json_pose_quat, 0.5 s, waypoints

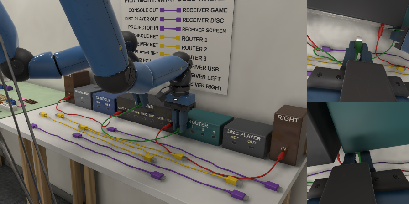R 558 -174 43, 6 1 -100, 1 -100 -1, 16. L 509 -46 121, 35 0 -94, 1 -100 0, 16. Base. Camera -264 -700 426, 75 59 -29, 62 -79 0
{"right": {"position": [0.558, -0.174, 0.043], "rotation": [0.004, -1.000, -0.003, -0.028], "gripper": 0.016}, "left": {"position": [0.509, -0.046, 0.121], "rotation": [0.000, -0.984, -0.006, -0.176], "gripper": 0.016}, "base": [0.000, 0.000, 0.000]}

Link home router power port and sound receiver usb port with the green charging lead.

{"right": {"position": [0.561, -0.174, 0.042], "rotation": [0.004, -1.000, -0.003, -0.027], "gripper": 0.000}, "left": {"position": [0.512, -0.046, 0.120], "rotation": [0.000, -0.985, -0.006, -0.175], "gripper": 0.000}, "base": [0.001, 0.000, 0.001]}
